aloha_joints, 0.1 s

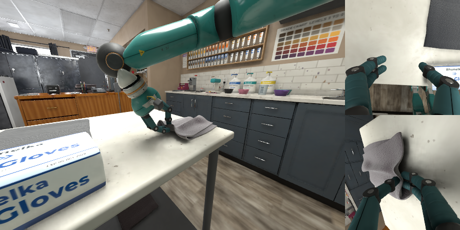R joints 108 58 -97 106 -99 102 160, 474 -282 881, 0 -59 -80, 0 80 -59, 2, tips 0 -14 146, 12 5 148, -12 5 147. L joints 84 78 -31 111 -92 106 -38, 499 290 1066, 29 1 -96, 1 -100 0, 70, tips 0 44 146, 12 -42 147, -12 -43 147. Torso joints 431. Head -40 14. Camera 174 -60 1016, 74 -63 -25, -65 -76 0
[1.474, 1.356, -0.543, 1.942, -1.608, 1.845, -0.663, 0.55, 0.000, 0.044, 0.146, 0.012, -0.042, 0.147, -0.012, -0.043, 0.147, 1.893, 1.015, -1.687, 1.846, -1.727, 1.789, 2.800, 0.02, 0.000, -0.014, 0.146, 0.012, 0.005, 0.148, -0.012, 0.005, 0.147, 0.431, -0.702, 0.249]

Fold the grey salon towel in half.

[1.474, 1.356, -0.542, 1.942, -1.608, 1.844, -0.663, 0.55, 0.000, 0.044, 0.146, 0.012, -0.043, 0.147, -0.012, -0.043, 0.147, 1.893, 1.008, -1.686, 1.844, -1.728, 1.792, 2.806, 0.00, 0.000, -0.006, 0.142, 0.012, 0.000, 0.144, -0.012, 0.002, 0.144, 0.431, -0.699, 0.248]
